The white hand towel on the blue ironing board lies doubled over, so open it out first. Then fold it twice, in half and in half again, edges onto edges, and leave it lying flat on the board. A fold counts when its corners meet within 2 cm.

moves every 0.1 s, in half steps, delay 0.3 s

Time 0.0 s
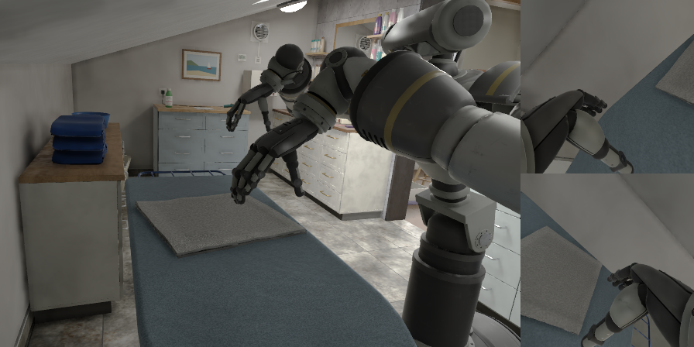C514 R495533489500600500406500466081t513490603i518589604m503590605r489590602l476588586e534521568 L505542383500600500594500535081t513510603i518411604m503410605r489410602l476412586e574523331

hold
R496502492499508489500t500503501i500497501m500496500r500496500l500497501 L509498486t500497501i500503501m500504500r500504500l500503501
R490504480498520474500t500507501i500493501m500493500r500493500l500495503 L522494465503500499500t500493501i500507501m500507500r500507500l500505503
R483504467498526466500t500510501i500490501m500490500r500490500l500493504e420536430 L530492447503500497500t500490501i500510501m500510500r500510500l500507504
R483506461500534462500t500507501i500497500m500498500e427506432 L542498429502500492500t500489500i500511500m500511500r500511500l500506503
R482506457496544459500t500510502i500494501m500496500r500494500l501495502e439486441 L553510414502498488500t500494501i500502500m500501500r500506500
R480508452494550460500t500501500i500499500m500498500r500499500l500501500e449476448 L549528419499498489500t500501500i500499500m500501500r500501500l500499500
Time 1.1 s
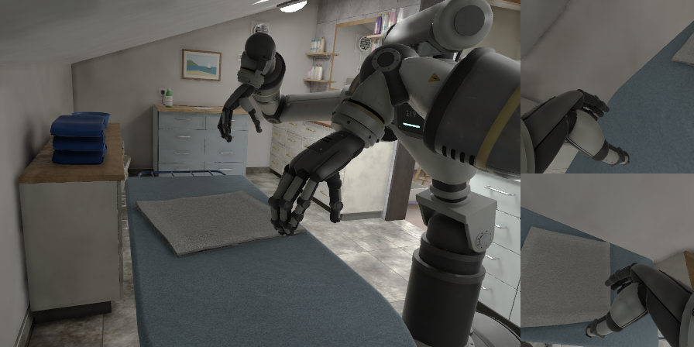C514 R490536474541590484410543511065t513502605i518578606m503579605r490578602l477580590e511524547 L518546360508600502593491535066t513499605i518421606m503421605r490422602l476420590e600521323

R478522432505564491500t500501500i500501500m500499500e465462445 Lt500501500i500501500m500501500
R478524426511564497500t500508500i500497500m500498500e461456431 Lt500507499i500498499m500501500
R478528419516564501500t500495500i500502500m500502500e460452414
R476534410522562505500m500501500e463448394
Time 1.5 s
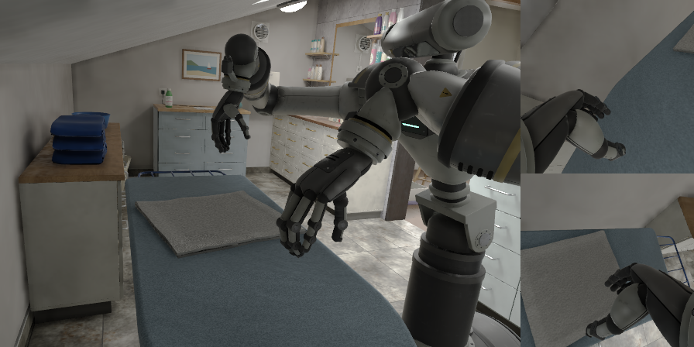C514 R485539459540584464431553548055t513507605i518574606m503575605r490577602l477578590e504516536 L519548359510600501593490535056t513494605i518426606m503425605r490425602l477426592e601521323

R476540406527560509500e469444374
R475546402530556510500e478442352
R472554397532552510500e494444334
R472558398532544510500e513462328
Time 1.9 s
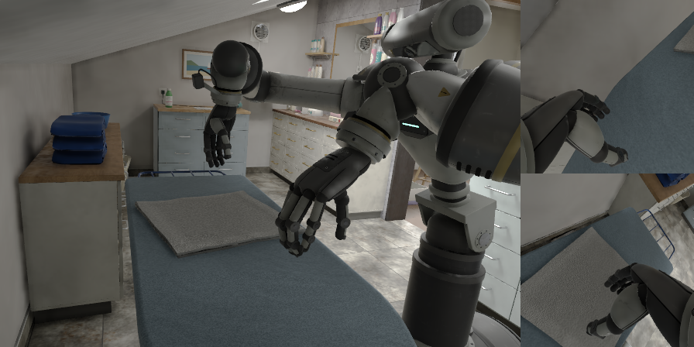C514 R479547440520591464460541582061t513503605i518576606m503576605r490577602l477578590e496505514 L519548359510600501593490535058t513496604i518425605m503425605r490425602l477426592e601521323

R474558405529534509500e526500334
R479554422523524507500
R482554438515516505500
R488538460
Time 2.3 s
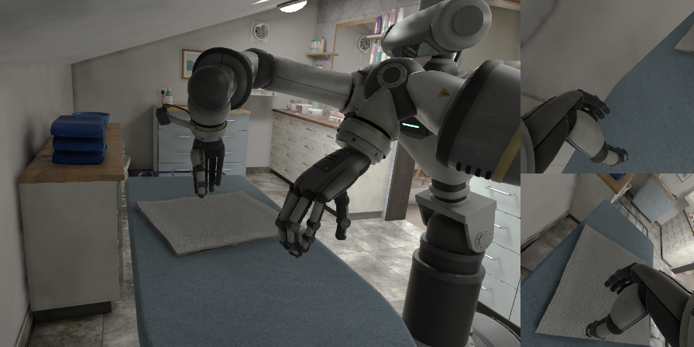C514 R472559419504598483489518598061t513503605i518576606m503576605r490577602l477578590e497498477 L519548359510600501593491535059t513496604i518425605m503425605r490425602l477426592e601521323

R497516484501502503500
hold
hold
hold
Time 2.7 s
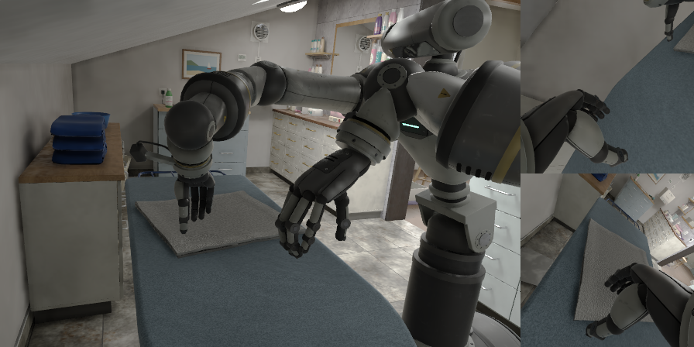C514 R470567410501599490496510599061t513503605i518576606m503576605r490577602l477578591e502505461 L519548359510600501593490535059t513496604i518425605m503425605r490425602l477426592e601521323

hold
R495516503506500500500m500498500r500498500l500495501
R491534503513500500500t500502500i500498500m500495500r500495500l500492501
R489542501515500500500l500492501e514548469
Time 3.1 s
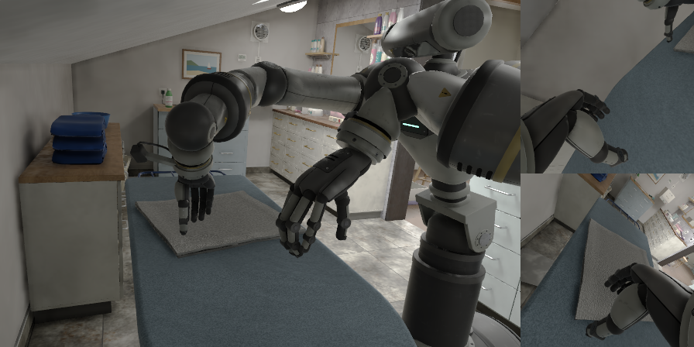C514 R470567410500599490496510599061t513503605i518576606m503576605r490577602l477578590e502505461 L519548359510600501593490535059t513496604i518425605m503425605r490425602l477426592e601521323

R489538503513500500500i500498500m500495500r500495500l500494500e515550473
R495530503508500501500t500502500i500497500m500495500r500495500l500495500e510538482
R499520502t500502500m500495500r500495500l500495500e504522493
Rm500495500r500495500l500495500e501510498
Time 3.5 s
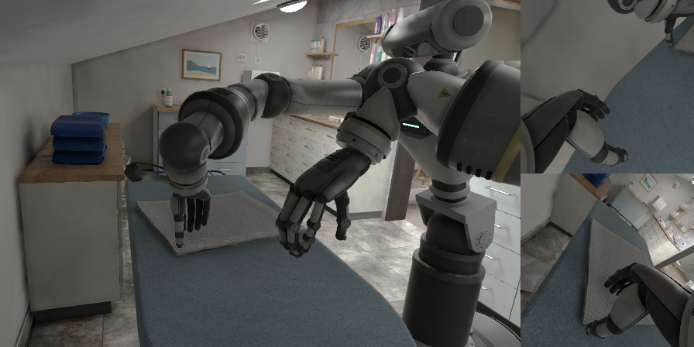C514 R468575411501600499496501600056t513504605i518574606m503571605r490572602l477569592e505514455 L519548359510600501593490535059t513496604i518425605m503425605r490425602l477426592e601521323

Rt500502500i500497500m500495500r500495500l500495500
Rm500495500r500495500l500495500
Rt500503500m500495500r500495500l500495500
Ri500497500m500494500r500495500l500495500
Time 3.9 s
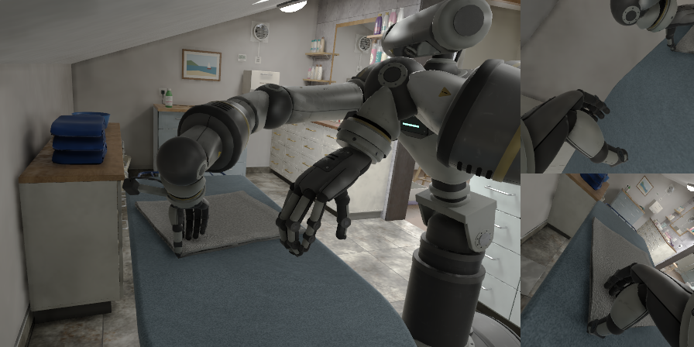C514 R467577412500600501496499600051t513506605i518572606m503567605r490566602l477563592e505517455 L519548359510600501593490535059t513496604i518425605m503425605r490425602l477426592e601521323

Rt500503500r500495500l500495500
Rt500504500i500497500m500494500r500495500l500495500
Ri500497500m500494500r500495500l500495500
Rt500504499i500496499m500494499r500495500l500495500
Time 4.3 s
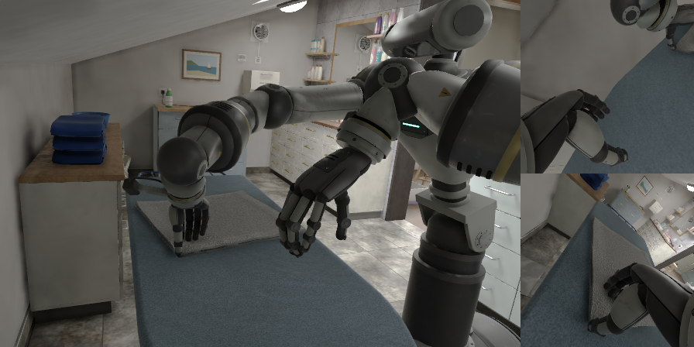C514 R467577412500600501496499600046t513508605i518570606m503562606r490560602l477557592e505517455 L519548359510600501593490535059t513496604i518425605m503425605r490425602l477426592e601521323

Rt500505499m500493499r500495500l500495500
Rt500506500i500495500m500493499r500495500l500495500
Rt500506500i500495500r500495500l501495500
Rt500505500m500494499r500495500l501495500
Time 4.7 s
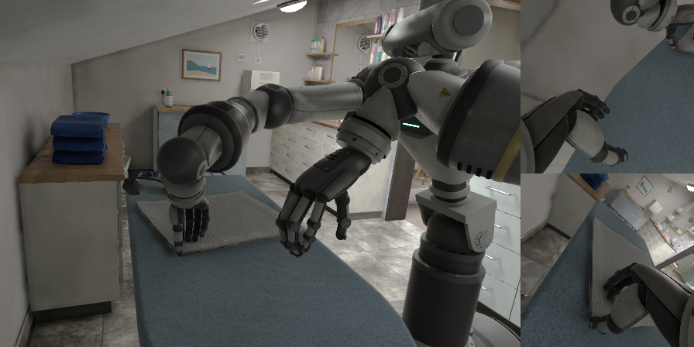C514 R467577412500600501496499600037t513513604i517567605m503557606r490554602l476551592e505517455 L519548359510600501593490535059t513496604i518425605m503425605r490425602l477426592e601521323

Rt500506500i500495500m500495500r500495500l500495500
Rt500506500i500495500m500495500r500495500l500495500
Rt500506500i500495500m500495500r500494500l500495500
Rt500506500i500495500m500494500r500494500
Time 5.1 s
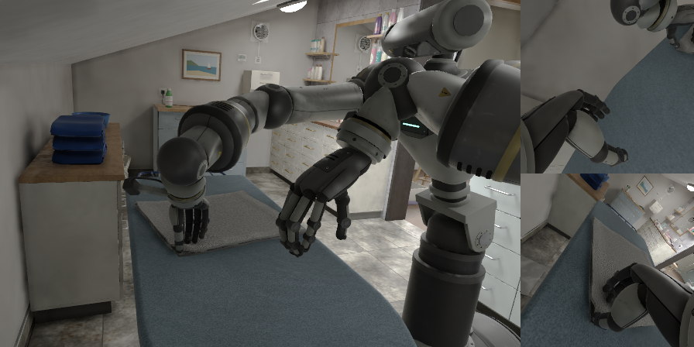C514 R467577412500600501496499600027t513518604i517564605m503551605r490548602l477545592e505517455 L519548359510600501593490535059t513496604i518425605m503425605r490425602l477426592e601521323

Rt500506500i500494500m500494499r500494500
Rt500506500i500494500m500493499r500495499
Rt500506500i500494500m500493499
Rt500506500i500493500m500493499
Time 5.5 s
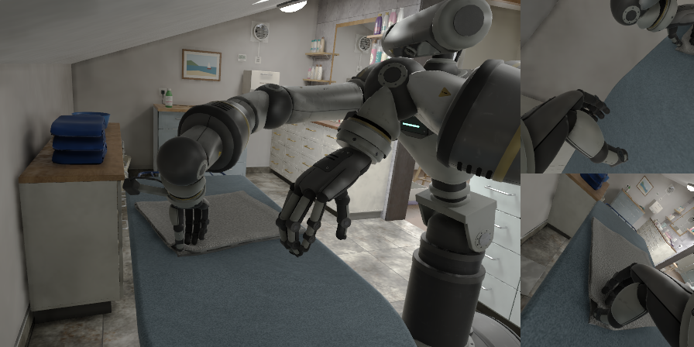C514 R467577412500600501496499600016t513525605i517559606m503547606r489541603l477540592e505517455 L519548359510600501593490535059t513496604i518425605m503425605r490425602l477426592e601521323

Rt500506500i500493500m500493499
Rt500507499i500492499m500497498
Rt500509499i500491499
Rt500509499i500491499
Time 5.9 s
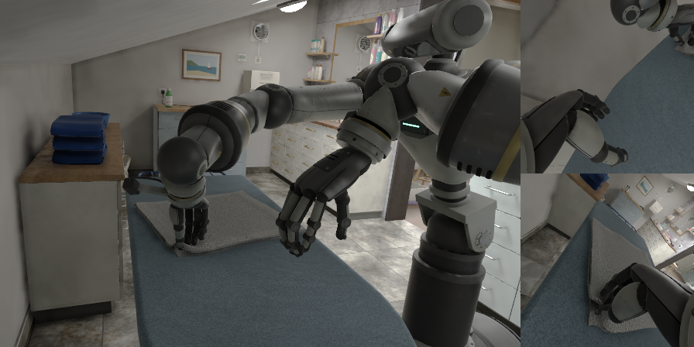C514 R467577412500600501496499600007t513529605i517554606m503543607r489538602l477540592e505517455 L519548359510600501593490535059t513496604i518425605m503425605r490425602l477426592e601521323

Rt500504499i500492499
Rt501505499m501497499
Rt502517495i499491497m501494498
R496486507t503529488i499486494m501491496
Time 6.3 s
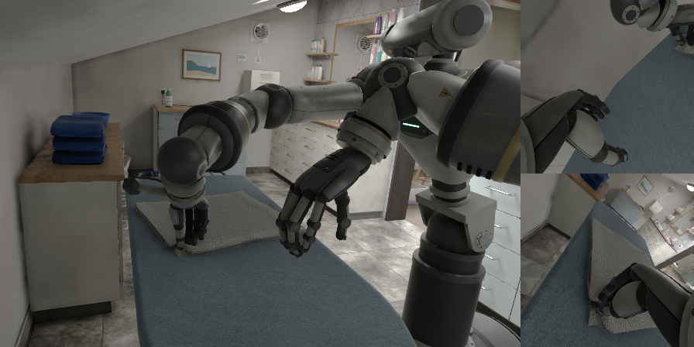C514 R467577412500600501496499600003t512531606i518548607m502544606r489538602l477540592e505517455 L519548359510600501593490535059t513496604i518425605m503425605r490425602l477426592e601521323

R489462520498498499500t505538481i498481491m501488494
R481438538496494501500i498481491e470444555
R476426555493492502500t505537481e467428578
R472426569489488503500
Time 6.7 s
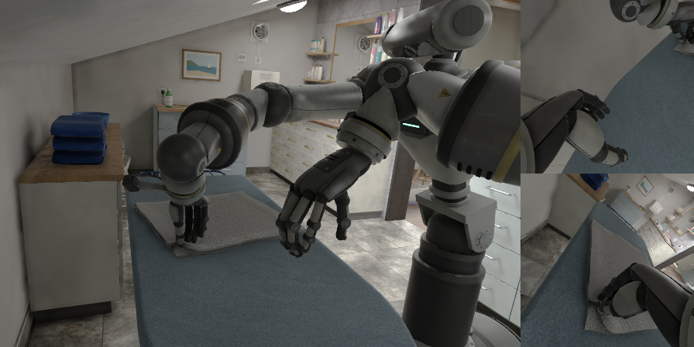C514 R466574414500600500495500600001t512532606i519546606m502545607r489538602l477540592e503514458 L519548359510600502593490535059t513496604i518425605m503425605r490425602l477426592e601521323

R468430574485484501500t505537481
R464436581483480501500e486432609 L482498517501498503500
R462444585483478501500e496438612 L460498540503494503500
R461454590485478500500m504487493 L439498560503492503500
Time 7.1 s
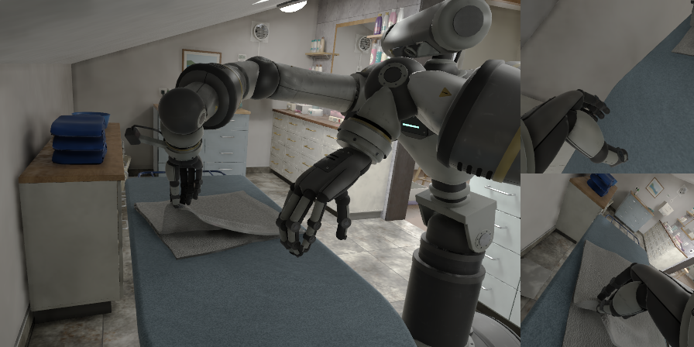C514 R460558427499600492486508599001t512532606i519546606m501545607r489538602l477540592e496500478 L519548359510600502593490535059t513496604i518425605m503425605r490425602l477426592e601521323

R457468593492480499500 L425502570501492503500
R455474595497482501500 L419506577499494502500e387512544
R457480595502482501500 L418510579499494502500e391508553
R456486597504484501500 L420518579499494502500e397510559
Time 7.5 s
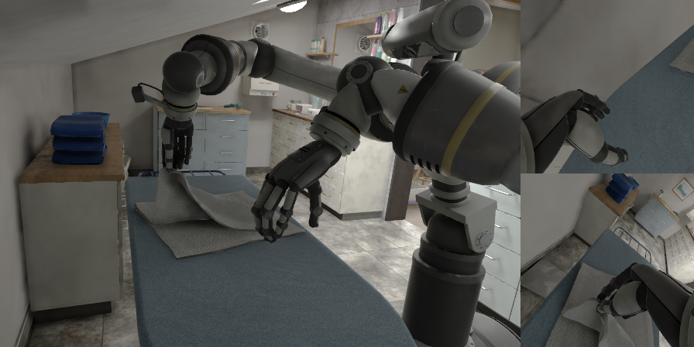C514 R452548446500598481470518594000t512532606i519546606m500544607r489538602l477540592e496490501 L507548370507600504591492540059t513496604i518425605m503425605r490425602l477426592e583525327

R456496597508486502500 L420528579500494500500
R459498590509486505500 L421532577500494500500
R464498581509488505500 L423536576499494502500
R470500566508492502500t505537481 L428542574499494502500
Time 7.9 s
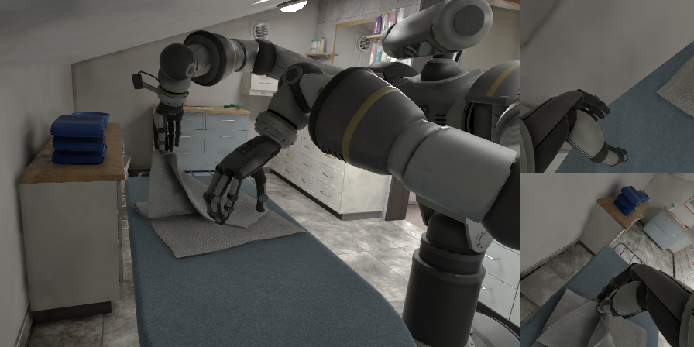C514 R443545468502599484458515590000t512532606i519546606m500544607r489538602l477540592e499489517 L489552388507600504589492544059t513496604i518425605m503425605r490425602l477426592e560527340

R478502548508494502500 L431548570499494502500e443514574
R488502525 L441550559499496502500e456512564
L454544544
R499498502 L476530524
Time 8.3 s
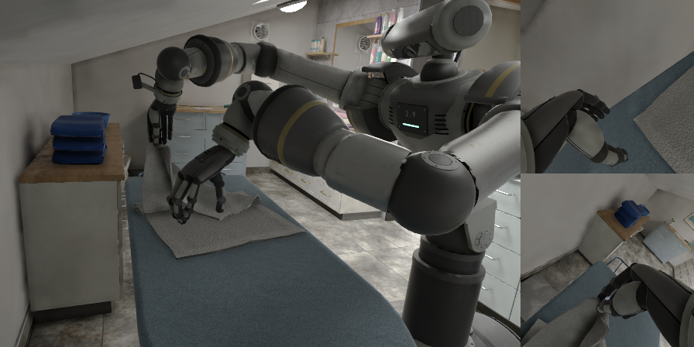C514 R436545483500600490452509587000t512532606i519546606m501544607r489538602l477540592e501490525 L473561404506600504587493548059t513496604i518425605m503425605r490425602l477426592e545531357

L491512508
hold
hold
L500500500
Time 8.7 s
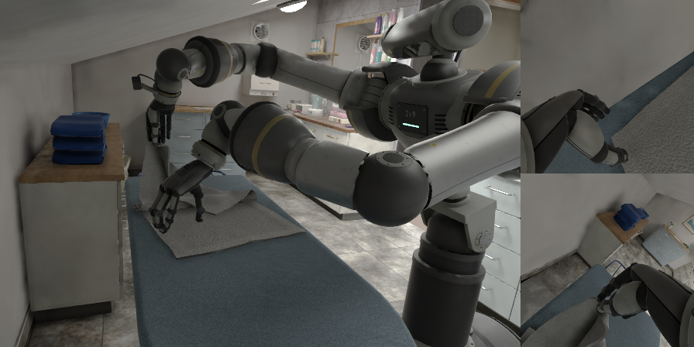C514 R435545484500600491451508587000t512532606i519546606m501544607r489538602l477540592e501490525 L467567411506600503587493549059t513496604i518425605m503425605r490425602l477426592e541533364

hold
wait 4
L501520496t500497500i500503500m500502500r500502500l500501500
L502540494t500494500i500506500m500505500r500505500l500503500
L502550492499498502500m500505500l500503500
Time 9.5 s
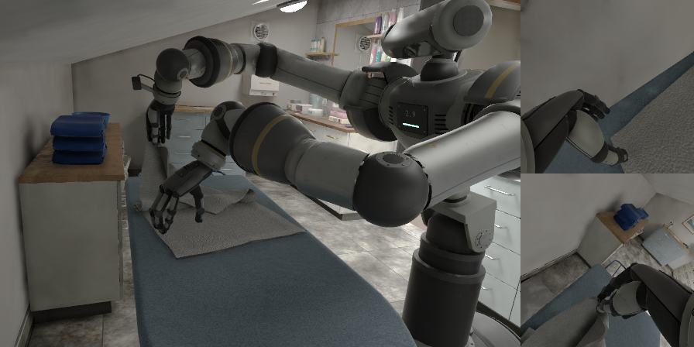C514 R436545484500600491451508587000t512532606i519546606m501544607r489538602l477540592e501490525 L467567411506600504587493549059t513496604i518425605m503425605r490425602l477426592e541533364

L501546492t500495500i500505500m500505500r500505500l499500499
L501534496t500495500i500505500m500505500r500505500l499498499
L501520498t500495500i500505500m500505500r500505500l499497498
L500510500t500496500i500505500m500505500r500505500l499493498
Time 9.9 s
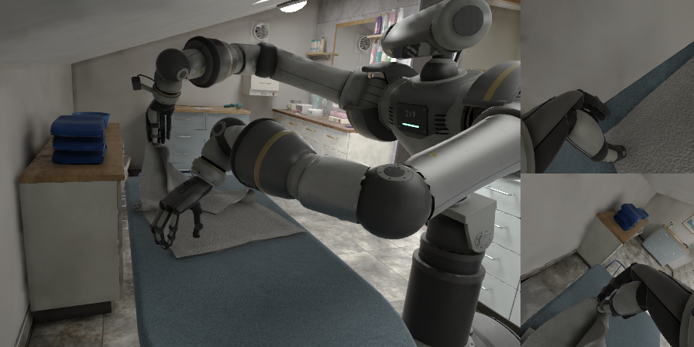C514 R435545484500600491451508587000t512532606i519546606m501544607r489538602l477540592e501490525 L467577409505600503587494549048t513491604i518431605m504430605r490429602l478432593e543538364

Lt500496500i500505500m500505500r500505500
L500504500t500496500i500505500m500505500r500505500
Lt500495500i500504500m500505500r500505500
Li500505500m500505500r500505500
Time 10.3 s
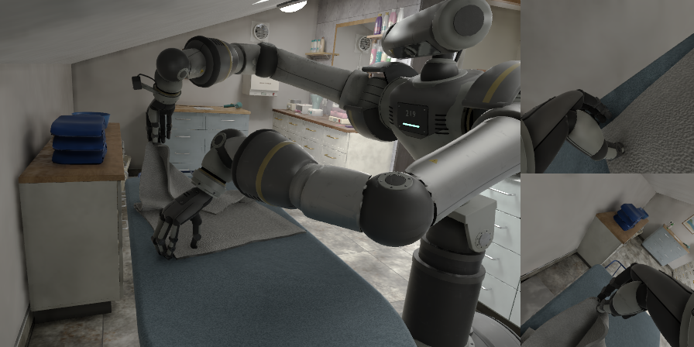C514 R436544484500600491451508587000t512532606i519546606m501544607r489538602l477540592e502490525 L467579409504600503587495550039t513488604i518437605m504436605r490436602l478429593e543539364

Lt500495500m500505500r500505500
Lt500495500i500505500m500505500r500505500
Lt500494500i500505500m500505500r500505500
Li500505500m500505500r500505500
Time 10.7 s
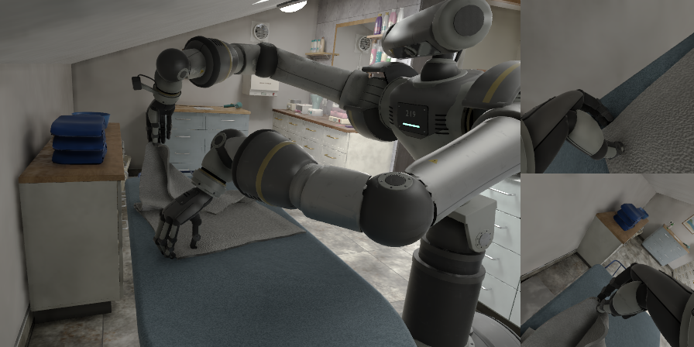C514 R436545484500600491451508587000t512532606i519546606m501544607r489538602l477540592e501490525 L467579409504600503587494549032t513487605i518442605m504442605r490442602l478428593e543539364

Lt500493500i500505500m500505500r500505500
Lt500498499i500505500m500505500r500505500
Li500505500m500505500r500505500
Li500505500m500505500r500505500
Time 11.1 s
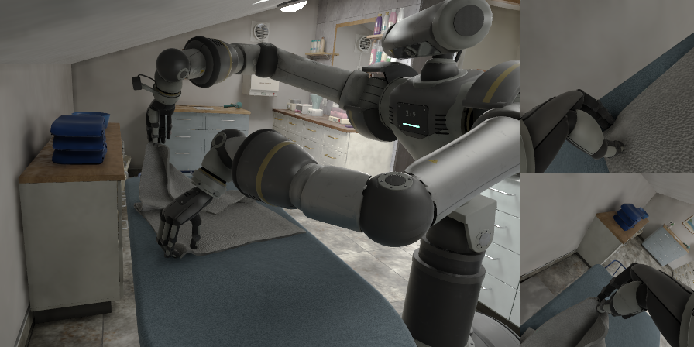C514 R436545484500600491451508587000t512532606i519546606m501544607r489538602l477540592e501490525 L467579409505600504587494549026t513486605i518448605m504448605r490448602l477428592e543539364

Li500505500m500505500r500505500
Lt500498500i500506500m500505500r500505500
Li500506499m500505500r500506500
Li500507498m500505499r500506500
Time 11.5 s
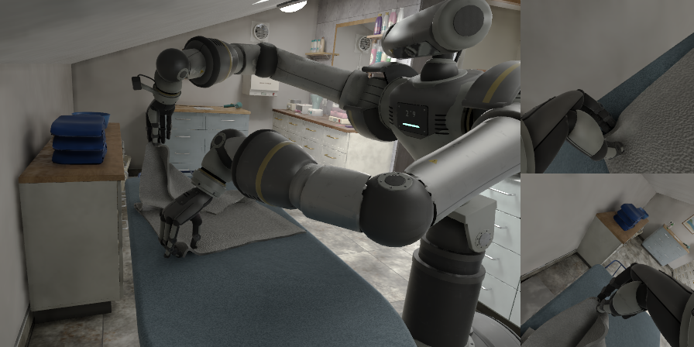C514 R436545484500600491451508587000t512532606i519546606m501544607r489538602l477540592e501490525 L467579409505600503587494549021t513487604i518453606m504454605r490453602l477427592e543539364

Lm500505500r500505500
Lt501486498i499505498m500502498
Lt502474494i499509496m500504497l500499500
Lt503465488i498514493m501506495
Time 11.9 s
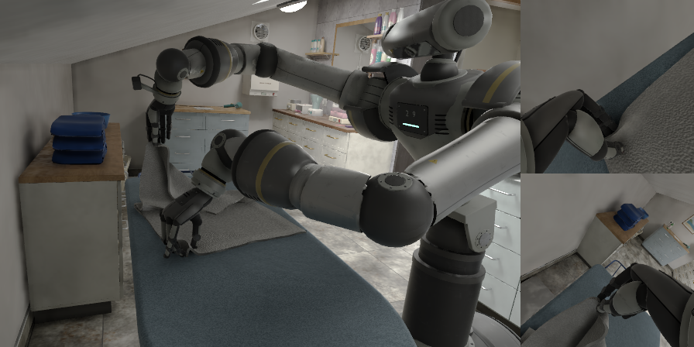C514 R436545484500600491451508587000t512532606i519546606m501544607r489538602l477540592e501490525 L467579409505600503587494549015t513487604i518460604m504460605r490460603l477427592e543539364

Lt503471489m501506497
Lt503471489i497513493m500508497
Li497514492
L499500497t503471488m498508497
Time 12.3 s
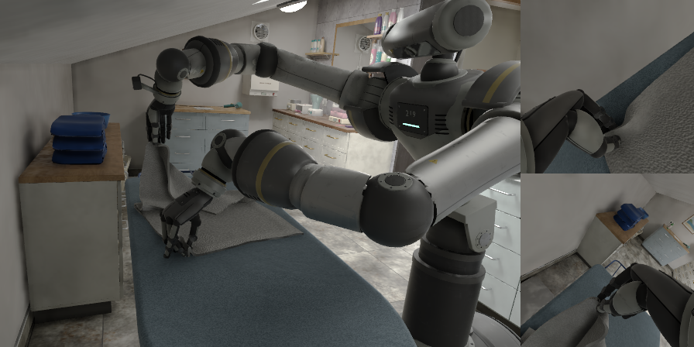C514 R436545484500600491451508587000t512532606i519546606m501544607r489538602l477540592e501490525 L467579409505600503587494549002t513477603i518464603m506462603r490461603l477426592e543539364

R500498500 L499498497t503470488
R500496500
R501494498 L500496500t503469487
R501494498 L500494500
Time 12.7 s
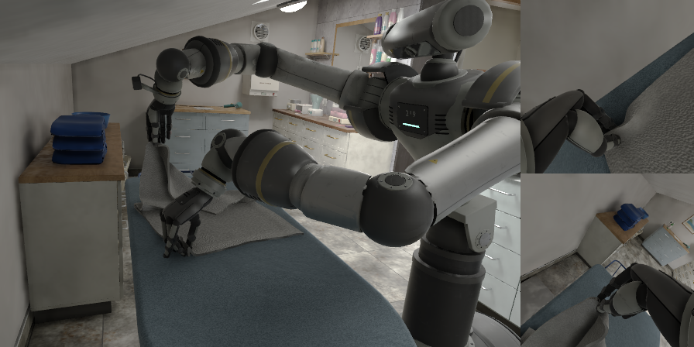C514 R436544484500600491451508587000t512532606i519546606m501544607r489538602l477540592e501490525 L467579409505600503587494549002t513477604i518463604m505462605r490461603l477426592e543539364

R500496500500498500500 L503490499
R506500508498498499500 L511476497500502500500
R513500517494498500500 L521456494500504500500e505476477
R521490526487494502500 L531432487502506501500e512466464
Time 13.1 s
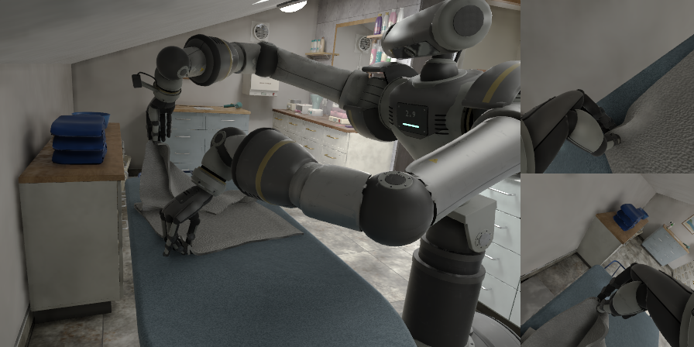C514 R436543484500600491451508587000t512532606i519546606m501544607r489538602l477540592e502490526 L467578409505600503587494550002t513476604i518463604m505462605r490461603l477426592e543539363

R527482534482490505500 L542416480503508503500e520464456
R533476540475486505500 L551412479503512503500
R537472543470484503500 L554412475505516504500
R538470546467484504500 L554416475507518504500
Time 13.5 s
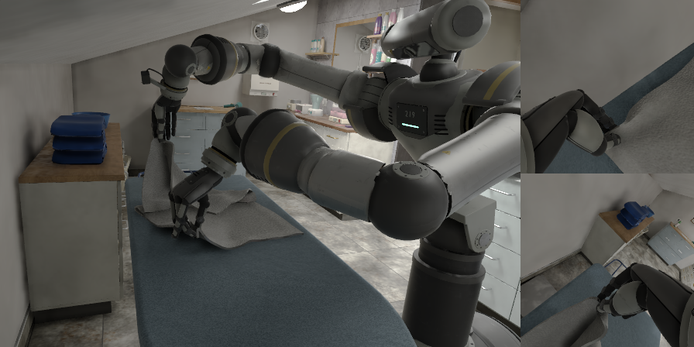C514 R440541489499598482447515584000t512532606i519546606m501544607r489538602l477540592e507490536 L474564406503600504589495546002t513476604i518463604m505462605r490461603l477426592e546532356

R540470546469484505500 L559420475509518505500
R544466548469482505500 L564422477511520506500e551472447
R547462549472480503500 L567420475513522506500e559472447
R551458550477480505500 L570422478517522507500e564478451
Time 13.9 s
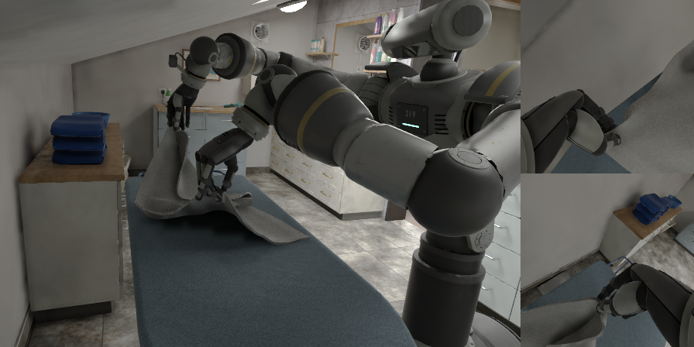C514 R448535498499591460437531571000t512533606i519546606m501544607r489538602l477540592e520496555 L486545401500600509594497534002t513476604i518463604m505462605r490461603l477426592e555527345

R556454549482478509500 L574426484518522508500e567484454
R561450547489478513500 L578430487521522507500e568486457
R563448545497476516500 L578430492525522506500
R566446542504476520500 L580434494526522504500
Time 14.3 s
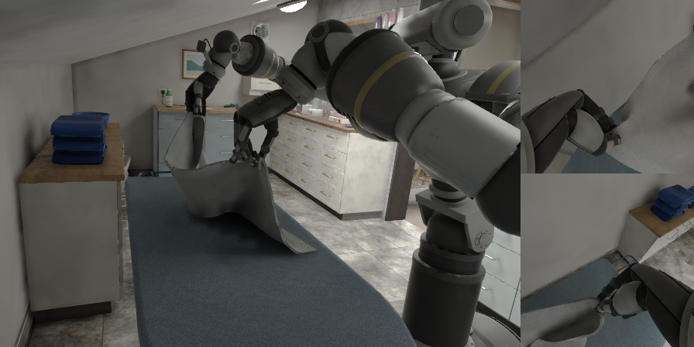C514 R460525508502583444425538554000t512532606i519546606m501544607r489538602l477540592e535504569 L501528397497598521598500518001t513476604i518463604m505462605r490461603l477426592e568521334

R567444540507476523500 L580440498527520502500
R566446536514476523500 L577446504525518502500
R563452533519476521500 L571454508521514499500
R560458530522478517500e532510510 L566460511519512493500e525496493
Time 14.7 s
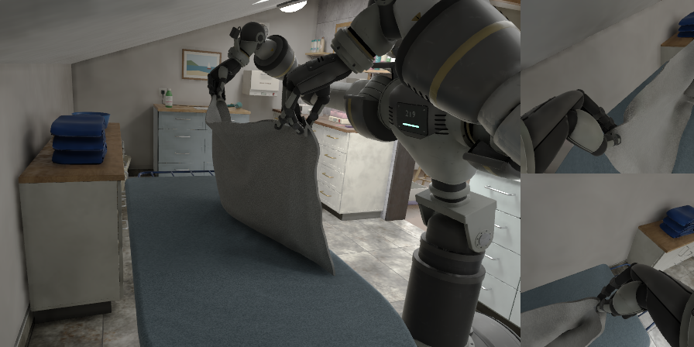C514 R474513517499583445412525540000t512533606i519546606m501544607r489538602l477540592e548513575 L519514396498592539600502502001t514476604i518463604m505462605r490461603l477426592e583519327

R557464527525480514500e527502509 L561466511516508490500e530488491
R550474520529482509500 L551474510511504491500e528482492
R538482512530484503500 L539486510506502489500e514484496
R510508501531486495500 L511510504497500489500e496496501
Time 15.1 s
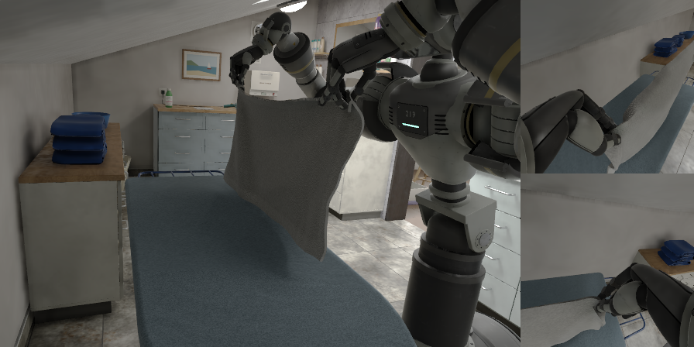C514 R487504524495591459404507527000t513533606i519546606m501544607r489538602l477540592e556516577 L534505399505585552600499493001t514476604i518463604m505462605r490461603l477426592e592518324

R482532490529488488500 L483532494490496491500
R454556481522490484500 L454554485483496493500
R435570475514492483500 L435568479478496495500
R427578472509492486500 L428576477475496498500
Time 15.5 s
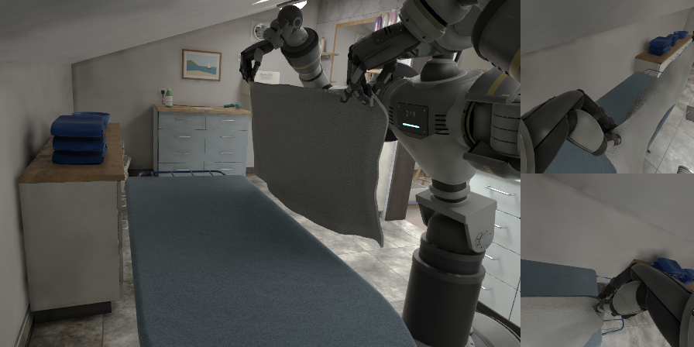C514 R491505526500598480401504517000t513533606i519546606m501544607r489538602l477540592e553514577 L538506399510585551599492494001t514476604i518463604m505462605r490461603l477426592e592516324

R427578472507492490500 L428576475475496500500
R429576473506492494500 L432576476473498500500
R431576474505492497500 L431576478473498500500
R431578474504492499500 L431576478475496500500
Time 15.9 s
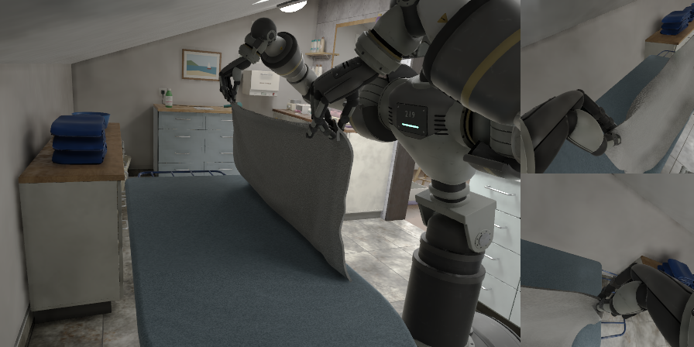C514 R476522520512599489402514511000t514533606i519546606m501544607r489538602l477540592e545510574 L523522394511593536599489498001t514476604i518463604m505462605r490461603l477426592e585521326

R433580474504492501500 L432578476476496503500
R435580475503492503500 L434580477478498503500
R435580475502492507500 L434578477482498503500
R435580475501490509500 L436580477486498506500e482526515
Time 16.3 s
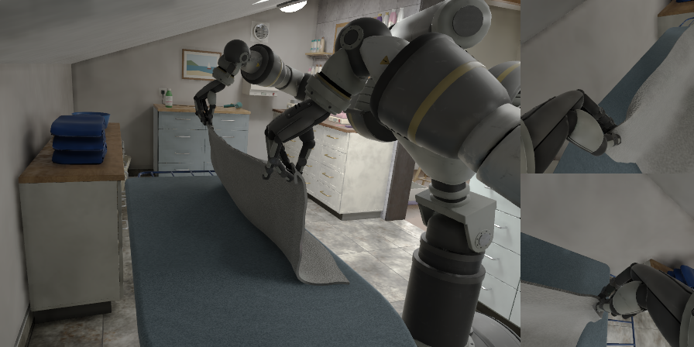C514 R461539515515599493401515505000t514533606i519546606m501543607r489538602l477540592e535508569 L508539388510598517599489503001t514476604i518463604m505462605r490461603l477426592e578527330

R436580475501490511500 L436580477487498506500e487526515
R438580476500492513500t503536481 L436580477491498508500
R438578476500494513500 L436578477495498509500
R442574477499494510500 L440574477498498508500
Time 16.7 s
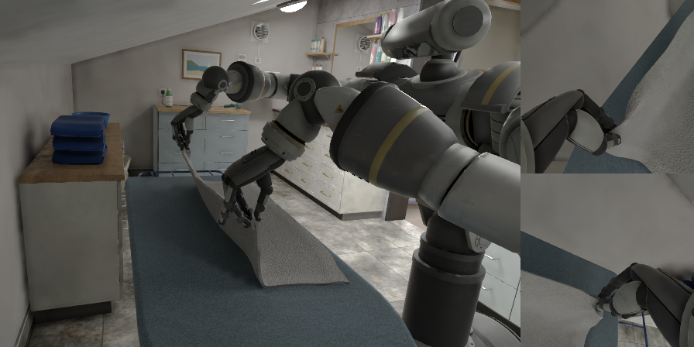C514 R446557509510599495400510498000t514534606i519546606m501543606r489538602l477540592e526510563 L493557383507600506600493505001t514476604i518463604m505462605r490461603l477426592e573533334

R448562479499496510500 L446562478498500508500
R459544485499498508500m502495497 L459546485498500506500
R472528489m501497498 L471530491m499508495
R485514495 L485512495
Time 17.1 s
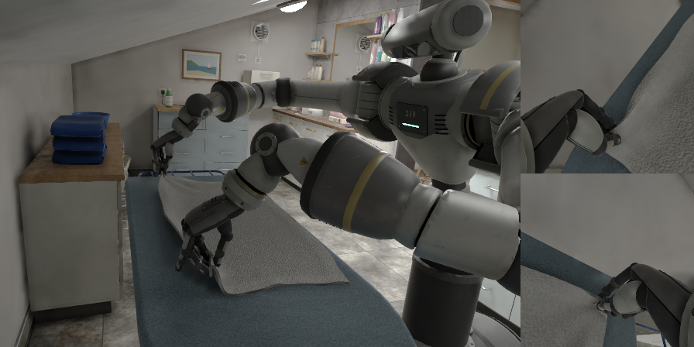C514 R433573504502600495400502494000t513537605i519547606m503535603r489538602l477540592e518514556 L480573378502600503600498506001t514476604i518463604m505462605r490461603l477426592e570540338

L497504497
hold
hold
hold
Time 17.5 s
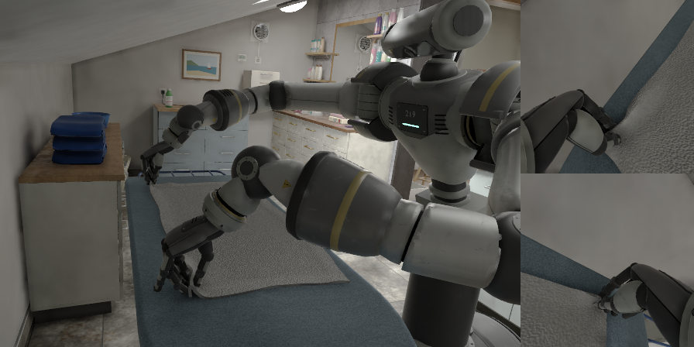C514 R429577503501600495400500493000t513538605i519548607m503536603r489538602l477540592e515515553 L476577377501600503600499506001t514476604i518463604m505462605r490461603l477426592e569542340

Rt504531483i497480491r500501501l500501500 Lt503470487i497514492
R500500500t502515493i498492496m500507502r499509502l497508502 Lt501482494i499501499m499496500r498490502l500499500
Rt500487501i499513500m499526505r498523503l497525502 Lt499504500i501479503m498474503r498474502l500498499
Rt500469500i499526499m499536503r498535501l499531500 Lt499519501i501467502m499468502r499467500
Rt502468501i499525499m499529502r501524499l502523499 Lt499524501i500467500m500469499r501473498
Rt501470498m501513499l502513498 Li499480498m500484497r501489498
